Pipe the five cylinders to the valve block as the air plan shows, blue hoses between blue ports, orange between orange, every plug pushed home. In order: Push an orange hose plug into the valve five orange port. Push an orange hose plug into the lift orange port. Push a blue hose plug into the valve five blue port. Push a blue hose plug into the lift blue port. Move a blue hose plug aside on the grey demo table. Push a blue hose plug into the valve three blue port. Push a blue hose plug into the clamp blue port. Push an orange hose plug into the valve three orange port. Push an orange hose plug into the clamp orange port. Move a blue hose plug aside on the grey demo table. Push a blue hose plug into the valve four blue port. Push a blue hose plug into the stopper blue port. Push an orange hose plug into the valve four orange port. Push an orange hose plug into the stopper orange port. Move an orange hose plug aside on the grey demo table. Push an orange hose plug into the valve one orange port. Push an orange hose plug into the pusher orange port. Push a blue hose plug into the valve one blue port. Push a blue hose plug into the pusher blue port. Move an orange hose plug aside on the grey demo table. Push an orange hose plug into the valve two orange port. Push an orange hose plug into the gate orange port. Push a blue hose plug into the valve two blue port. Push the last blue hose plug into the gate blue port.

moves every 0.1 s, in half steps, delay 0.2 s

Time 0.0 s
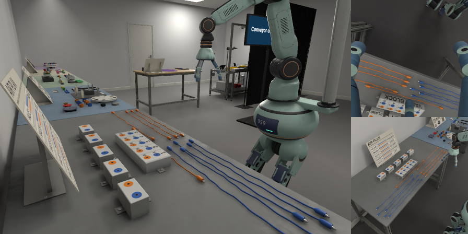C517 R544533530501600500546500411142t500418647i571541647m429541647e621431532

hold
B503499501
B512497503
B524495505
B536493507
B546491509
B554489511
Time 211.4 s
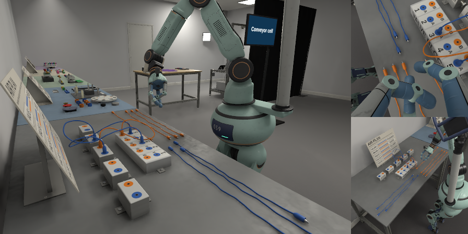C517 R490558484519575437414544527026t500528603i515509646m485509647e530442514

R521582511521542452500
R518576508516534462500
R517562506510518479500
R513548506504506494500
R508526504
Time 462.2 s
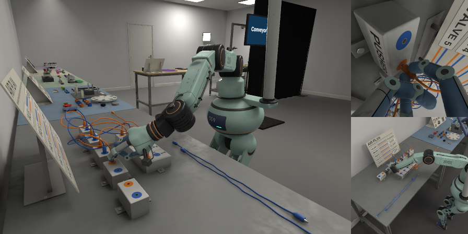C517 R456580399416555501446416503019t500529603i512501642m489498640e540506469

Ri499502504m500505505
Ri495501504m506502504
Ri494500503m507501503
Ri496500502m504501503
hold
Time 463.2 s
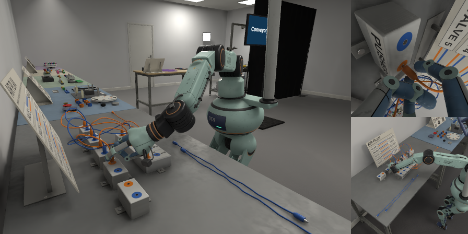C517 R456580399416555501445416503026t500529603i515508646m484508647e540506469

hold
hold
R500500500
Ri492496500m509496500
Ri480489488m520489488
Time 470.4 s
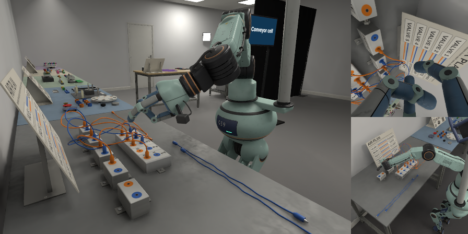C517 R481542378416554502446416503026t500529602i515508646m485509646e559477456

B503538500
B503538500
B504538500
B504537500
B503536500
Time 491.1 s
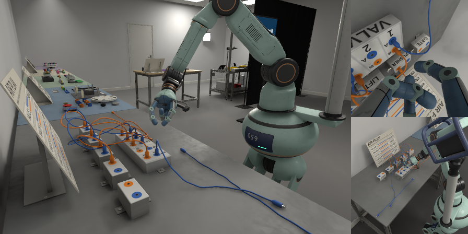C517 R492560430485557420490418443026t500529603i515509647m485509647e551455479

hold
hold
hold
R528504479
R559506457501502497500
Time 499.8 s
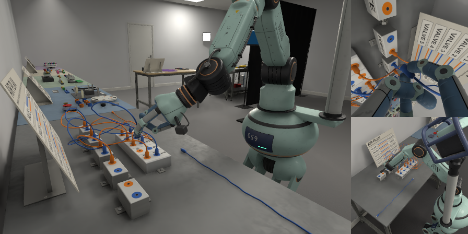C517 R478556386420559501441420502019t500529603i511498642m489498642e570457435

R449562501
R451544501
R460530500
R477516500
hold
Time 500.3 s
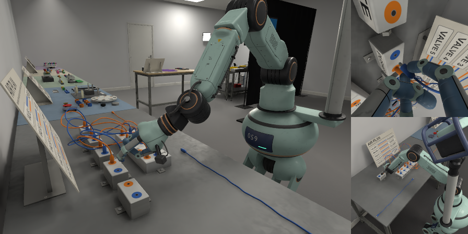C517 R466573387419558502442419501019t500529603i511498642m489498642e559473429

hold
hold
hold
R495510504502498506500
R494520507504496511500
hold
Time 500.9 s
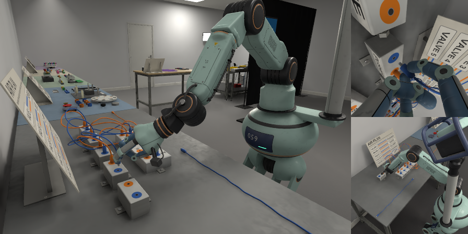C517 R464574387419558502442419501019t500529603i511498642m489498642e557475429

hold
R500500500
hold
hold
hold
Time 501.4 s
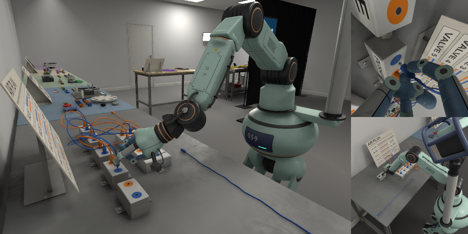C517 R463577387416554501446416499019t500529603i511498642m489498642e556478428

hold
R503504501
R504508501
R502512499
R500512500
R500508500
hold
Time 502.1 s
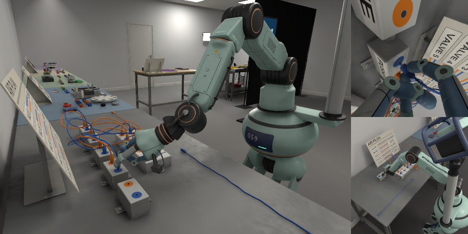C517 R463578387416554501446416499019t500529603i511498642m489498642e556479428

hold
hold
R500508500
R500512500
R500514500
R500514500500500500500
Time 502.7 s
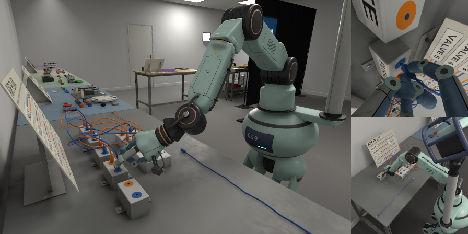C517 R463579387416554501446416499018t500529603i511500642m489499642e556480428

R500514500
R500512500
R498506501
R496500499
R496500499
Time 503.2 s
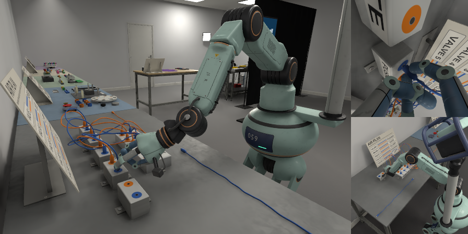C517 R464580387416553501447416499018t500529603i511502643m489501643e556481427

hold
hold
R498502501t500499499i510506499m490506499
hold
Ri509506498m490506498
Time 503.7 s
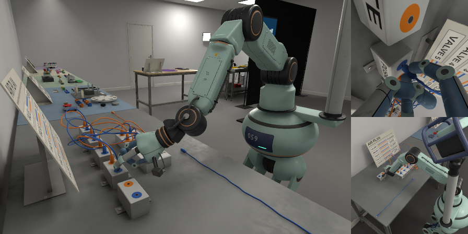C517 R463580387416554501446416499019t500529603i511501643m489500643e556480428

Ri506505501m494505501
Rt500500501i499502504m501503504
Ri494500504m506501504
Ri494500503m506500503
Ri496500502m504500502
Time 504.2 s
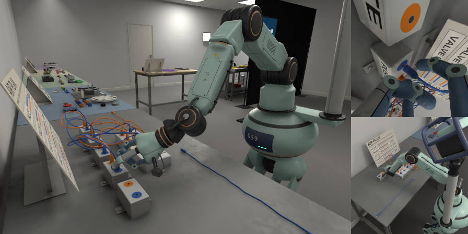C517 R463580387416554501446416499032t500528602i521509644m479508644e556480428

hold
Rm501500501
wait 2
R504490501
R507480502
R507484502
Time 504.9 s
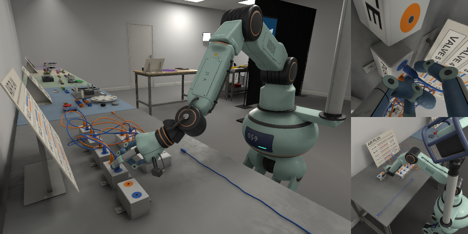C517 R463580387416554501446416499026t500528603i515509647m485508647e556480428

hold
hold
hold
Ri491495500m508496500
Ri480489487m520489487
Ri480489487m520489487
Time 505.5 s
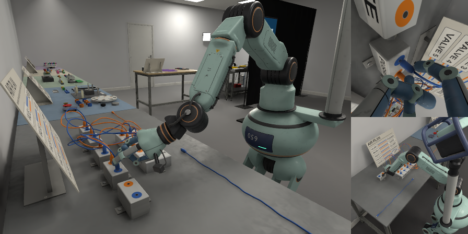C517 R464577388416554501446416499026t500528603i515509647m485508647e557478428

Ri493497498m520489486
Ri483492487m520492485
Ri479491484m520493485
R500506500t500500499m518493486
Rm519495486
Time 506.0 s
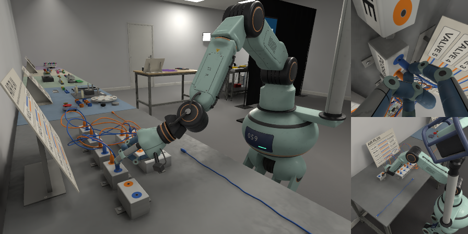C517 R464577388416554501446416499013t500528603i509502644m494502643e557478428

Rt500500499
hold
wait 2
R502508499
hold
R504516499
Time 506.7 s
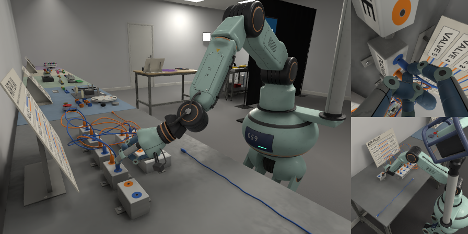C517 R464577388415553501447415499013t500528602i509501643m493500642e557478428

R504524501
R504530501
R503532501
R503532501
hold
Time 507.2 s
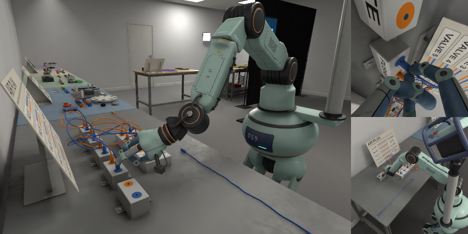C517 R465578387415553501447415499015t500528602i508504644m492505643e557479427

R498514501
R496506501
R496504501
hold
hold
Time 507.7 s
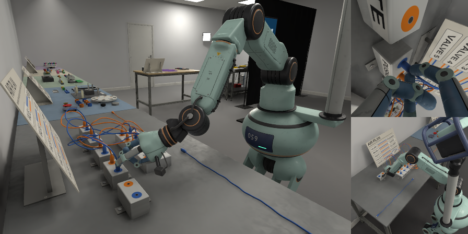C517 R465579387415553501447415499015t500528602i508504643m492505643e557479427

hold
Ri496499497m502500497
Ri510506499m490506499
hold
Ri511504498m490505498
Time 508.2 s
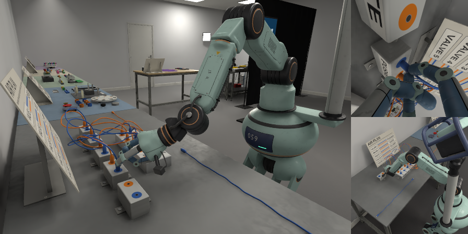C517 R465579387415553501447415499015t500528602i508504643m491504642e557479428

Ri506504503m494503503
Rt500500501i500502504m500501504
Ri496500504m504499504
Ri496499502m504499502
Rm503499501
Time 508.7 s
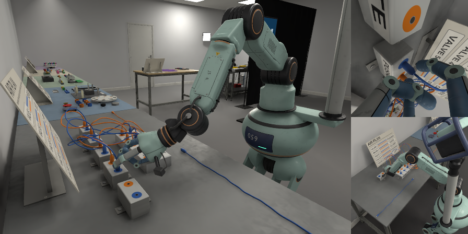C517 R465580387416554501446416499031t500528602i519510645m481510644e556479428

Rm501500501
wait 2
R530480502
R558456502
R558426500
R542408499
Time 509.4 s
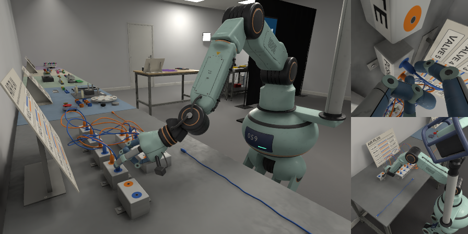C517 R467578387416554501446416499026t500528603i516509646m485509646e558477428

R522404501
R506414500
R500450500
R500482500500500500500
hold
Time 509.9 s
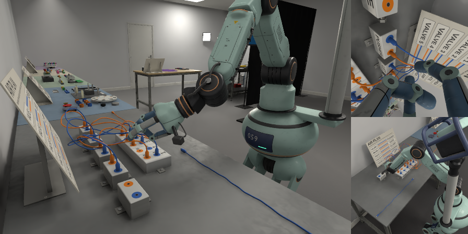C517 R477556387416554501446416499026t500528602i516509646m485509646e568460433

hold
R503464509
R509434524497502497500
R520440561481516483500
R531468595467530467500
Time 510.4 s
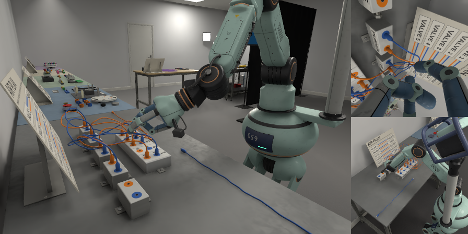C517 R477551388416554501446416499026t500528603i515509646m485509646e570456436

R535486613458538460500
R536494617457538458500
R536498610460536459500
R533500603463534463500
R529500596466532466500
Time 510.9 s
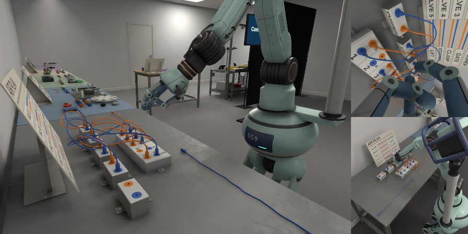C517 R486543412433574500431437537026t500528603i515509646m485509646e579440455

R525500591467530469500
R524502589470528471500
R521506592469530469500
R514510597469530467500
R505516600466532466500
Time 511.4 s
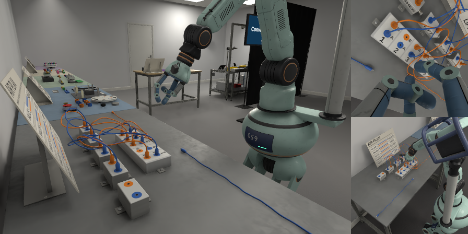C517 R496543437456589489433477571026t500528602i515509646m485509646e586433470

R488526607460534461500
R468536610458536460500
R449544606456538461500
R438552597455538459500
R433558591457538458500
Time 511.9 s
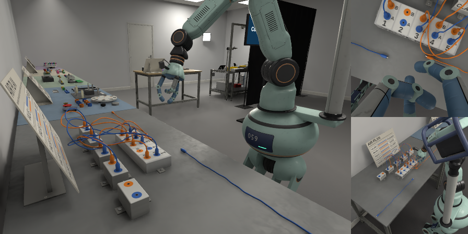C517 R496549464480591465459524588026t500528602i515509646m485509646e575436481

R435568579461534463500
R446582556469526473500
R461590527479518482500
R480586497490510491500
R492576477
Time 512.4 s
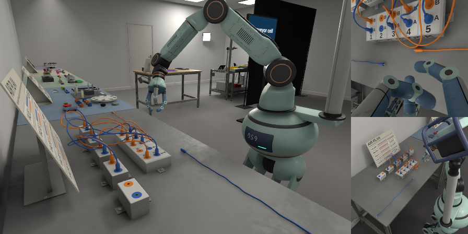C517 R480565486494577436501564577026t500528603i515509646m485509646e546461502

R497560474
R499542481
R501520491
hold
hold
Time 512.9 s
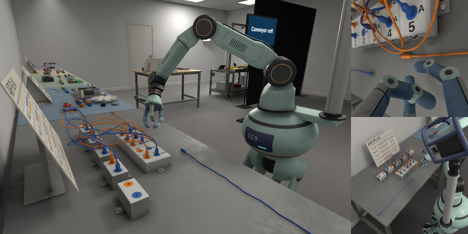C517 R477584483494574433507567574026t500528603i515509646m485509646e538475504

R500500500
R502508495
R510524486
R512534474
R505530468
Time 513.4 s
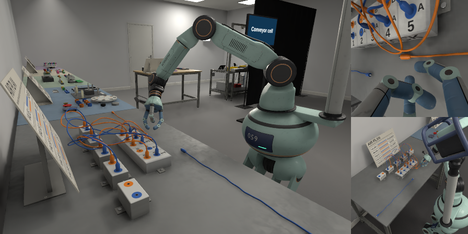C517 R477585482494574433507567574026t500528602i515509646m485509646e537475503

R500520466
R498510465
R497506469
R499508473
R499510479
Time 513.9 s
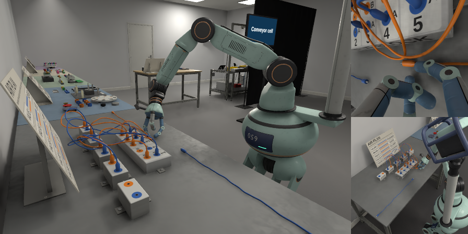C517 R478591474494574433507567574026t500528602i515509646m485509646e535478499

R498514488
R500516494i500501501
hold
Rm499503502
Rm498506503
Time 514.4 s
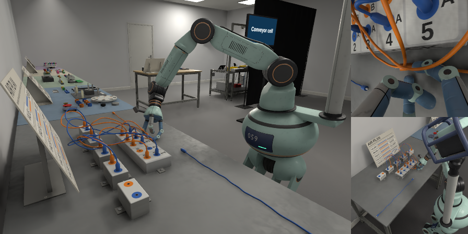C517 R478593469493574433507567574023t500528603i514505644m485507645e534479497

Rm498508504
R501504496m497511505
R501494496m495513505
R499490496t500500499m493514504
R499494498m492512502
Rt500501500m491508500
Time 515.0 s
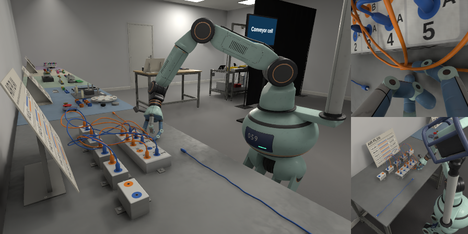C517 R478593469493574433507567574024t500528603i514506646m487509648e535478497

Rt500500501m492502499
Rm495496498
Rm499490497
Rm504488497
Rm504492498
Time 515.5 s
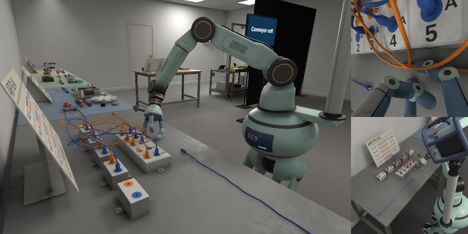C517 R478592469494574433507567574031t500528603i514508646m479514647e535478497

R501498502
R497494503
R492492501
R482496492
R481502483
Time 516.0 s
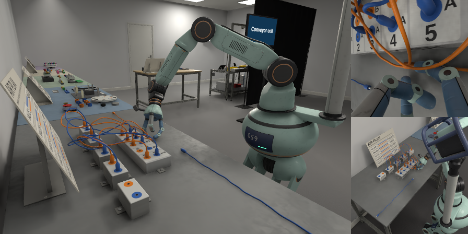C517 R477591469494574433507567574026t500528603i515508646m482503644e535478497

R494508483
R507510485
R515508484
R516508486
R509514490
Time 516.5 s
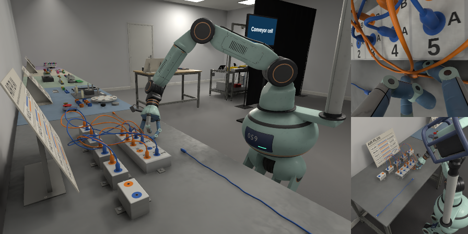C517 R475592466494574433507567574025t500528603i515509646m484501643e534479495

R503516497
hold
Ri502505502
R499504498i503509504
Ri504513505
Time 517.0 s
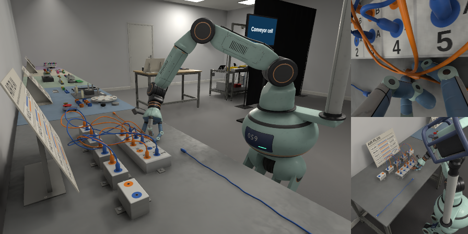C517 R477594464493574433507567574024t500528603i514505645m483502644e534479494

Ri499506503m517495494
Ri499503502m522494487
Ri496500501m522494486
Ri480491488m523498485
Ri479492487m524502484
